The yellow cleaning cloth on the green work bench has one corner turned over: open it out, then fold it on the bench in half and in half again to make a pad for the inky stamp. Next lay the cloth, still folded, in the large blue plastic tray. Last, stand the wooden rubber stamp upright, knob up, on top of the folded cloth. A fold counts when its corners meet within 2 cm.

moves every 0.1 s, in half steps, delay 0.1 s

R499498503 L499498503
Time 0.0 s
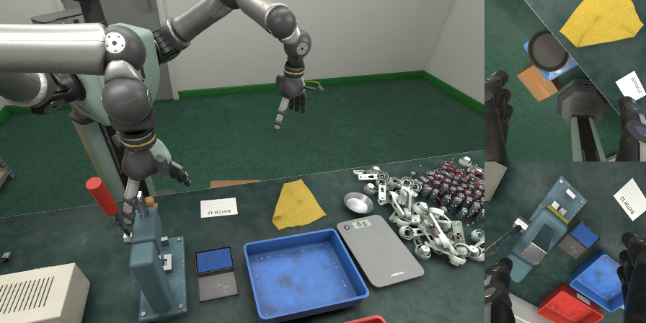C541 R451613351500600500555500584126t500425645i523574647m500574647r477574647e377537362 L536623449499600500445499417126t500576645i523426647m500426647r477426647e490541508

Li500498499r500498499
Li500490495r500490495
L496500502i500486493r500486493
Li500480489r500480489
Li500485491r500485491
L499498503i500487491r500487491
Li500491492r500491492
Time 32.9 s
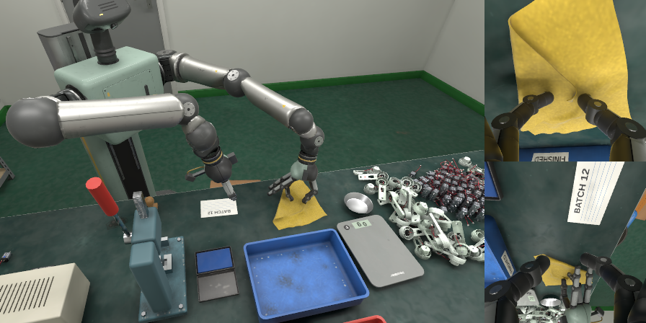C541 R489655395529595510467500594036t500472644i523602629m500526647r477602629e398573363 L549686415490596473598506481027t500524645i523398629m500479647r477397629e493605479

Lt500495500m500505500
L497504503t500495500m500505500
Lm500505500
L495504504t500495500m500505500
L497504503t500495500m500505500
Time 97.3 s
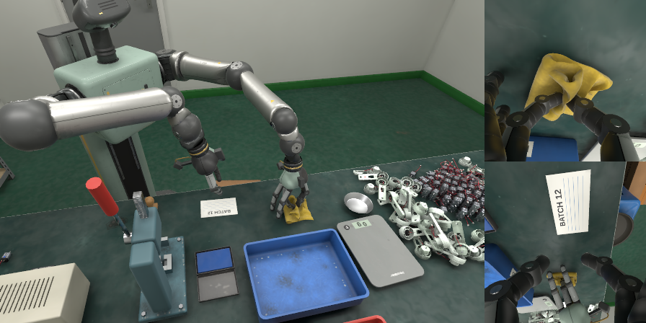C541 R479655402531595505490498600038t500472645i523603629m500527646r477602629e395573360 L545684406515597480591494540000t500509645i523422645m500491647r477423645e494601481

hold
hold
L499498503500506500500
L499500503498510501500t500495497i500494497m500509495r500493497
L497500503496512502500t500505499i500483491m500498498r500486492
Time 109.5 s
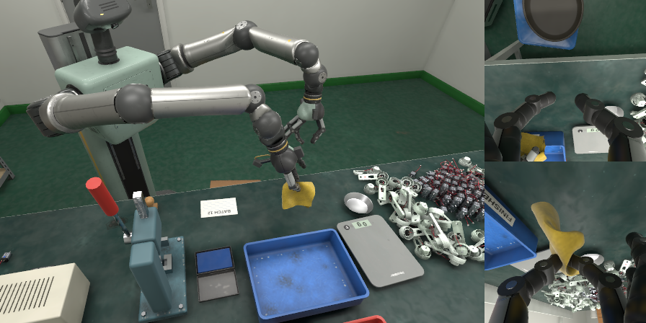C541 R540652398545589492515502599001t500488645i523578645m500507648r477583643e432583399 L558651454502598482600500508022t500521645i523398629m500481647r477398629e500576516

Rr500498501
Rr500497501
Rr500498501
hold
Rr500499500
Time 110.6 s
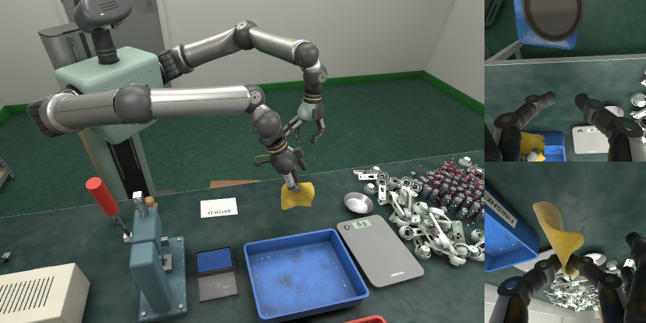C541 R538652395545589490522500598001t500488645i523578645m500507648r477578645e431583396 L558651455501598482600500508022t500521645i523398629m500481647r477398629e500576516

R454492404516556498500
R454490404516556498500
R454490404516558496500
R454490404514558496500e486502478
R454490404514556498500t500518491
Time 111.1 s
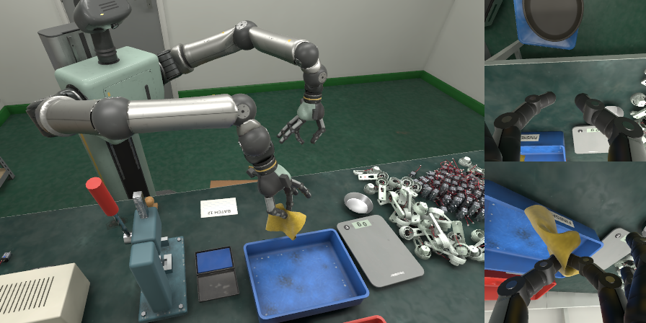C541 R527650368539590480569485571001t500488645i523578645m500507647r477578645e424584382 L558651454501598482600500508022t500521645i523398629m500481647r477398629e500576516

R454488406514556496500
R457496412514554496500
R465510432512542497500
R476528458506526500500
R484544476502514499500
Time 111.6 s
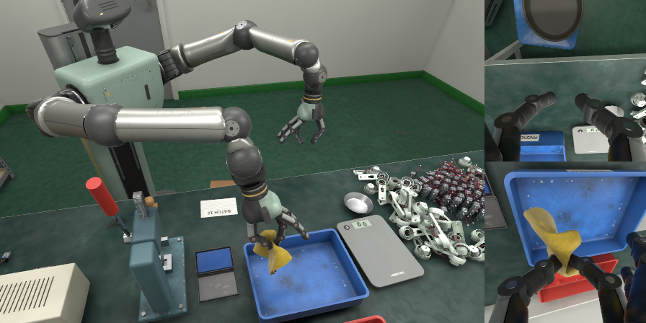C541 R516649344531592475593476527000t500488645i523578645m500507647r477578645e422585379 L558651454502598482600500508022t500521645i523398629m500481647r477398629e500576516

R491552493
R496550500
R500548504
R506542504
R510538504
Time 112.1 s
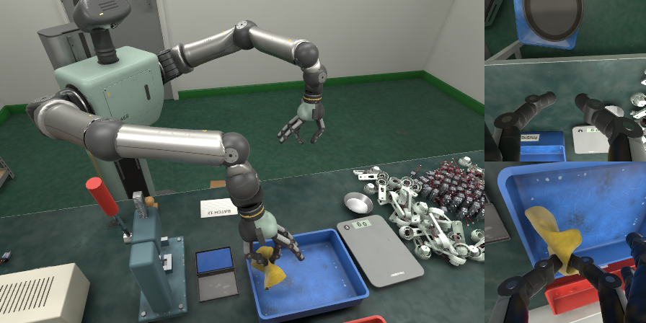C541 R515663341529592474595476521000t500488645i523578645m500507647r477578645e422593375 L558651454502598482600500508022t500521645i523398629m500481647r477398629e500576516

R516532506
R523530508
R525528507500500496500
R523528508501500493500
R519526505502500490500
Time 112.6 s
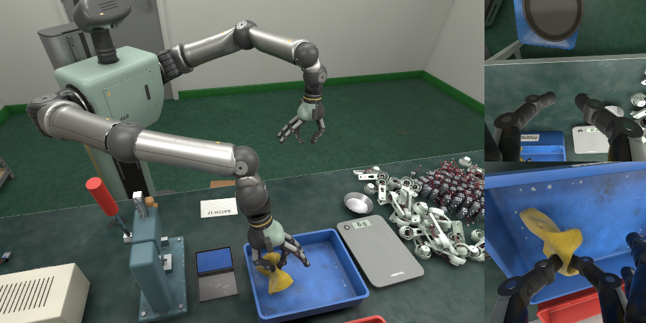C541 R521672342530592475595475521000t500488645i523578645m500507647r477578645e429600383 L558651454502598482600500508022t500521645i523398629m500481647r477398629e500576516

R520526507501500487500
R518524506502500488500
R516524506501500493500
R513522505500500496500e521530539
R511516506e526528546
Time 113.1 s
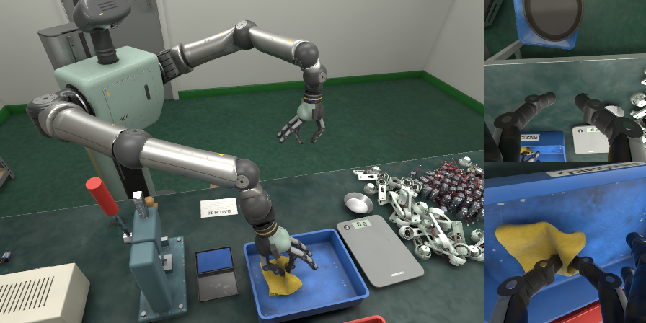C541 R528680343537590476592467520000t500488645i523578645m500507647r477578645e431606385 L558651454502598482600500508022t500521645i523398629m500481647r477398629e500576516

R504504505e520520537
R498496505499500498500
hold
hold
hold
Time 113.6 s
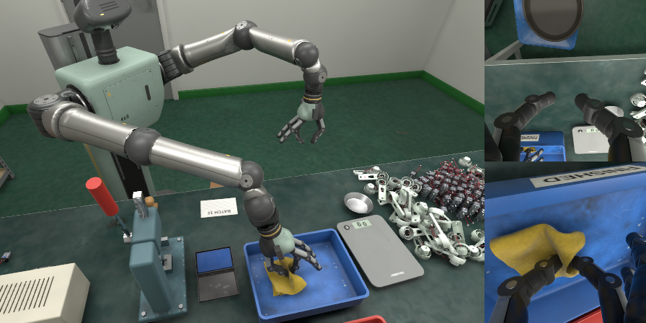C541 R530682344538589476592466520000t500489645i523578645m500507647r477578645e433609391 L558651454502598482600500508022t500521645i523398629m500481647r477398629e500576516

hold
R494498502t500516492i500502499m500476486r500502499
R497498503t500505496i500512494m500491493r500511494
R500498504t500493499i500518490m500508498r500517490
R500496504t500489500i500517490m500514499r500519488
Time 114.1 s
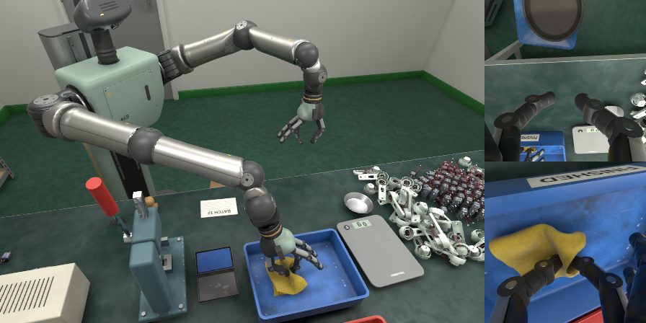C541 R531682344538589477592466520002t500488644i523584642m500507647r477583642e435611393 L558651454502598482600500508022t500521645i523398629m500481647r477398629e500576516

R500496504t500488501i500513491m500515501r500516489
R499498503i500509493m500511501
R499498503t500496501m500504501
R497494503t500499500r500502498
R495478504i500502498m500499500e498486494
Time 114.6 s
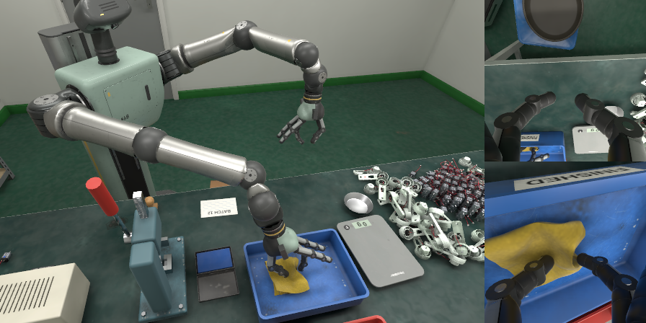C541 R533682345538589476592466520027t500477645i523601631m500522647r477602630e436612396 L558651454502598482600500508022t500521645i523398629m500481647r477398629e500576516

R493462503i500502498e496472491
R484450504501500502500
R475444508500500504500i500503497
R461432516498500510500
R449422523497500514500
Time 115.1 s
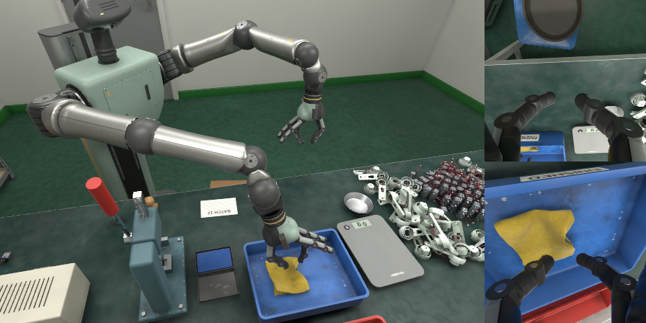C541 R531670346536590476593468520026t500477645i523601631m500521647r477602629e435603394 L558651454501598482600500508022t500521645i523398629m500481647r477398629e500576516

R442416526497500514500
R445426523497500514500
R462452514
R483488507500500504500
R492502501
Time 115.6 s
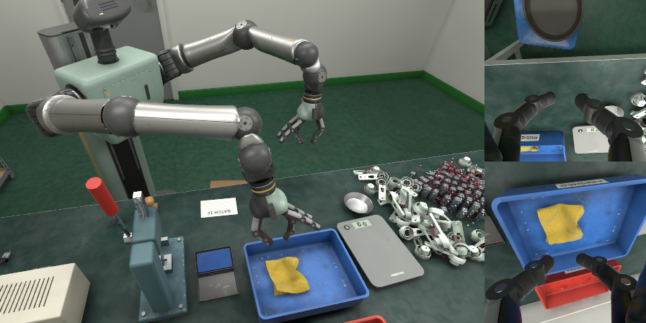C541 R520653351527593474595478521026t500477645i523601631m500521647r477602629e428585388 L558651455502598482600500508022t500521645i523398629m500481647r477398629e500576516

hold
hold
Rt500492503i500499501m500508503r500496504
Rt500478505i500492506m500521504r500487510
Rt500457503i500482512m500540503r500478515
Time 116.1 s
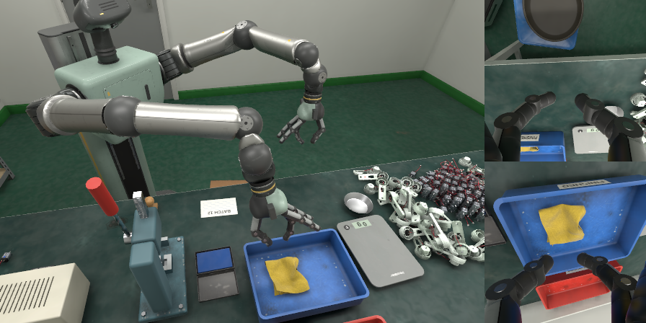C541 R520653351526593474595479522033t500474646i523600632m500525648r477601630e429586389 L558651454502598482600500508022t500521645i523398629m500481647r477398629e500576516

Rt500457499i500476513m500541498r500476514
Rt500464495m500530496r500482509
Rt500480495i500489505m500519495
Rt500489497
Rt500495498m500505499
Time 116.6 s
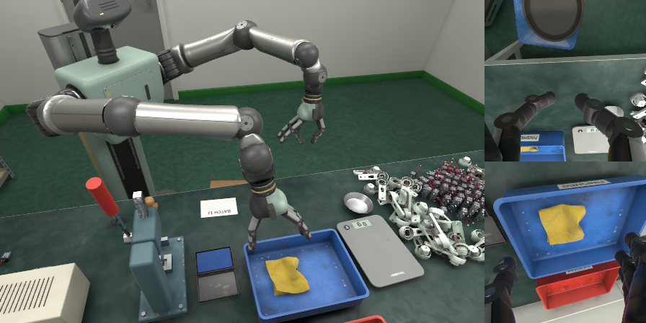C541 R520653351526593474595479522125t500428646i523575646m500571647r477575646e429586389 L558651454502598482600500508022t500521645i523398629m500481647r477398629e500576516

R492500501500498500500t500499499i500497500m500498500r500498500
R478502514498486501500t500504499i500494500m500494500r500494500
R461500527496472502500t500508499i500491500m500490500r500492500e447482431
R455494532496464500500t500510500i500490500m500490500r500490500e441490425
R449494539494456500500t500510500i500489500m500489500r500490500e436492429
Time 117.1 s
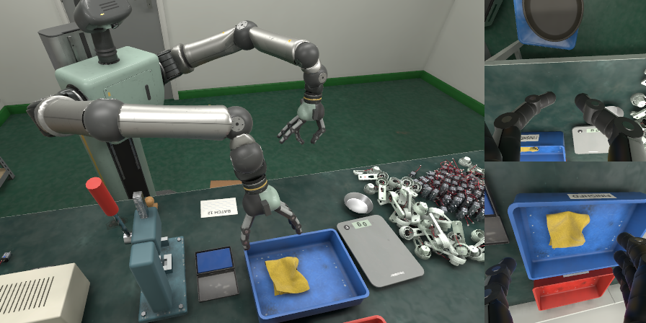C541 R515653355530592475591480536117t500431645i523567647m500565647r477567647e422582380 L558651454501598482600500508022t500521645i523398629m500481647r477398629e500576516

R438494550492448501500t500509500i500489500m500489500r500489500
R431496557492440501500t500507500i500489500m500489500r500489500
R429496558492438501500t500506500i500489500m500489500r500488500
R432496554493438503500t500506500i500489500m500489500r500488500
R432496556493438503500t500507500i500488500m500489500r500488500
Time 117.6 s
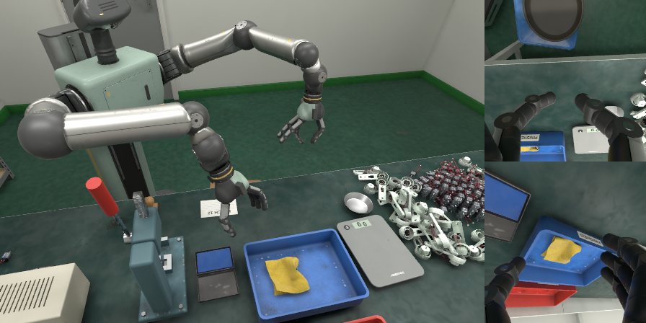C541 R498652369540591486561486578090t500442646i523550647m500549647r477550647e401579361 L558651454501598482600500508022t500521645i523398629m500481647r477398629e500576516

R432496556492438501500t500508499i500488500m500489500r500489500e443492472
R432496556492440501500t500509499i500495500m500495500r500495500e445492477
R431498553493440503500t500510500i500495500m500496500r500495500e450498480
R432498550493438503500t500511500e451500481
R430498544492438501500t500501500i500499500m500499500r500499500
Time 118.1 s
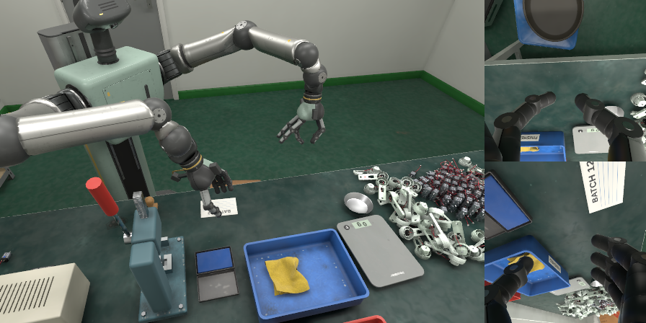C541 R480651384543590502507494600068t500453645i523539647m500539647r477539647e384577353 L558651454501598482600500508022t500521645i523398629m500481647r477398629e500576516

R427502539492440501500t500504500i500496500m500496500r500496500
R425504533494448502500t500501500i500499500m500499500r500499500
R421506529498460501500t500505500
R418508521501468502500t500505500i500501500
R413512515501470502500t500504500i500499500m500499500r500499500e434516486
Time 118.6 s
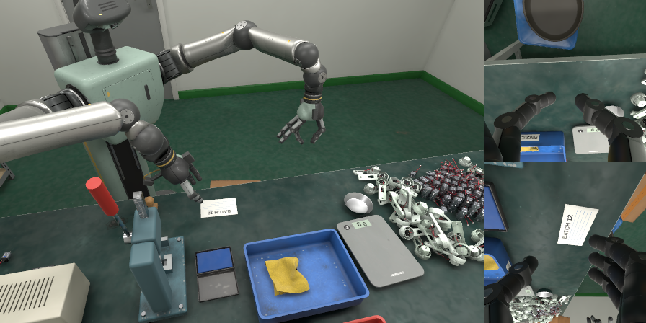C541 R459653394538591516459500591061t500458645i523536647m500536647r477536647e369579348 L558651454501598482600500508022t500521645i523398629m500481647r477398629e500577516

R413514510501470502500t500509499i500495499m500495499r500495499
R412514507500470500500t500502500i500501500m500501500r500501500
R411514505500470500500
R412514507501470502500t500498500m500503500r500503500
R414514506501470502500
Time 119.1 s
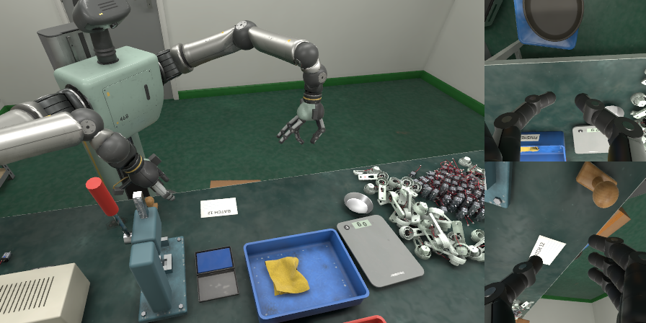C541 R435657396532591526435501576056t500463645i523536647m500536647r477536647e347586345 L558651454502598482600500508022t500521645i523398629m500481647r477398629e500576516

R414514506501468502500
R435512505501476502500
R473504503
R494500502
hold
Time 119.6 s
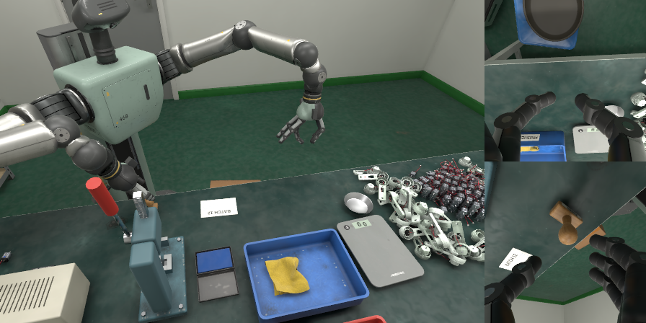C541 R419660397526591532422500562058t500462645i523537647m500537646r477537646e332594345 L558651454502598482600500508022t500521645i523398629m500481647r477398629e500576516

hold
hold
hold
R501498502
hold
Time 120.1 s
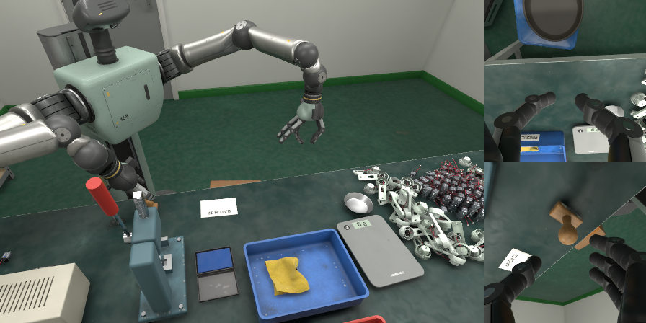C541 R419660397525591532422500562058t500462645i523537647m500537646r477537646e332594345 L558651454502598482600500508022t500521645i523398629m500481647r477398629e500576516

hold
hold
R498518505t500502500i500498500m500498500r500498500
R497540508t500505500i500495500m500495500r500495500
R499548509e508510494
R499546509t500501500i500499500m500499500r500499500e511508495
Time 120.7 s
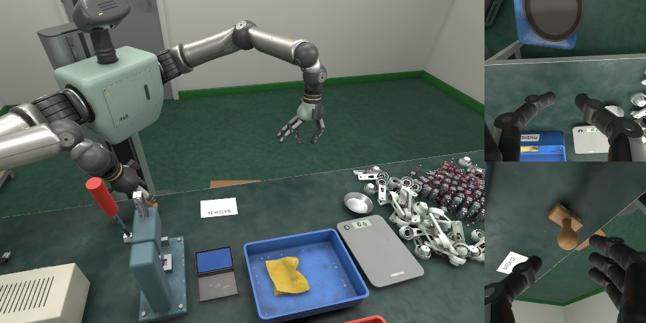C541 R420664398525591532422500562055t500463645i523536647m500536647r477536646e333595345 L558651454502598482600500508022t500521645i523398629m500481647r477398629e500576516

R499546509t500504500i500498500m500498500r500498500e510510494
R497544508t500501500e511512495
R498528505t500503500e507504497
Rt500508498i500495499m500496499r500496499e504500498
Rt500502500i500499500m500499500r500499500
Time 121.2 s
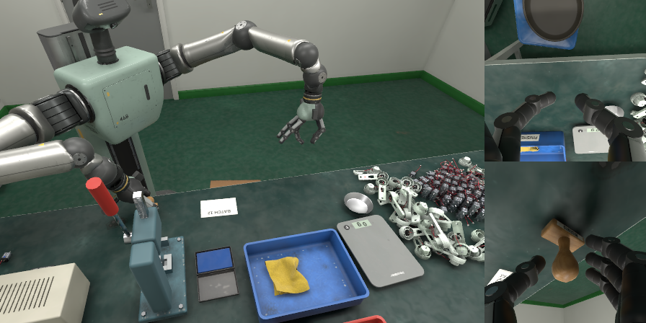C541 R420676400525591532422499562048t500466645i523532647m500532647r477532646e336598344 L558651454502598482600500508022t500521645i523398629m500481647r477398629e500577516

Rt500501500i500499500m500499500r500499500
Rt500502501i500497501m500496501r500497501
Rt500506500i500493500m500493500r500493500
Rt500510500i500489500m500490500r500490500
Rt500507500i500492500r500492500
Rt500504499i500498499m500498499r500498499
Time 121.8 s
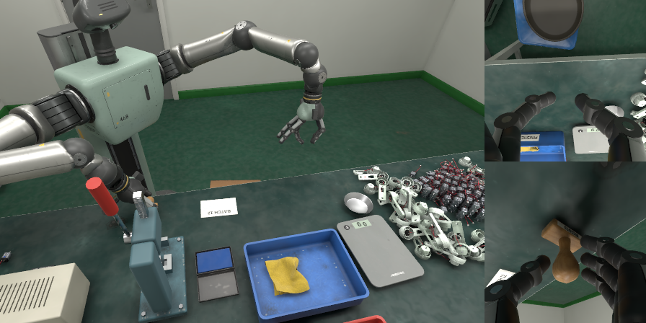C541 R420676400525591532422500562034t500474645i523525647m500525647r477525647e336598344 L558651454502598482600500508022t500521645i523398629m500481647r477398629e500577516

Rt500501500i500499500m500499500r500499500
Rt500503500i500496500m500497500r500497500
Rt500504500
Rm500496500r500496500
Ri500499499m500499499r500500499
